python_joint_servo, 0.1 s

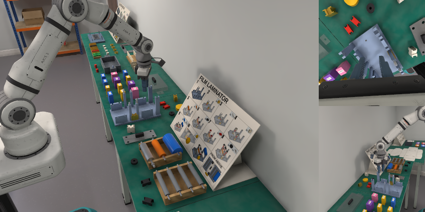R joints -17 38 94 4 47 -131, 616 178 161, 1 6 -100, -57 -82 -6, 34. Torso joints 537. Base. Camera 205 -889 789, 35 76 -55, 90 -43 -3
arm.servo_j([-0.289, 0.657, 1.636, 0.075, 0.819, -2.293])
arm.gripper.move(0.034)
torso.move(0.537)
base.move(0.000, 0.000, 0.000)

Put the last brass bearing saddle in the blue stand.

arm.servo_j([-0.278, 0.743, 1.489, 0.103, 0.858, -2.058])
